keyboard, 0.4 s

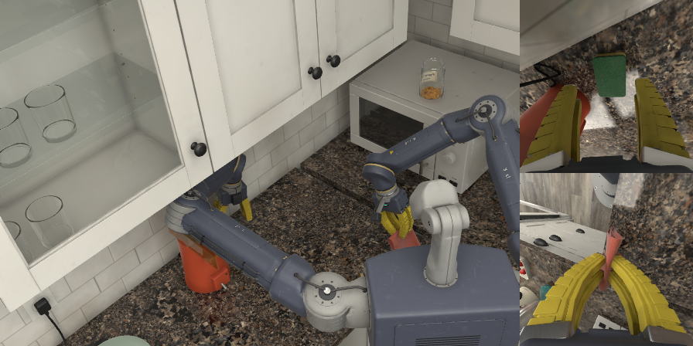R 274 1348 1237, 26 94 -22, -72 34 60, 3. L -262 1384 1385, -13 99 -9, 87 16 47, 89. Camera 1460, -8 65 76, 99 12 0

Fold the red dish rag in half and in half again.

R> a37 f31 w30 k3 l4 z2 L> x1
